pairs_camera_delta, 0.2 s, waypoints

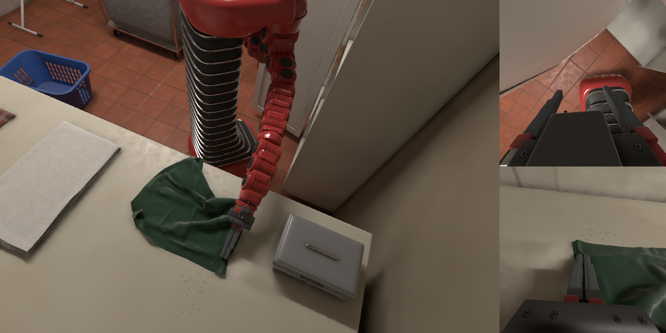R -75 270 812, -40 91 -4, -91 -40 11, 2. L 207 -650 1679, -12 52 84, 38 81 -45, 80. Camera 1750, 12 -52 -84

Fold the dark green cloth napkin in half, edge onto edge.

R: position x=+1 y=-4 z=-4 rotation rx=-0.3 ry=+0.1 rz=-0.1 grip=+1
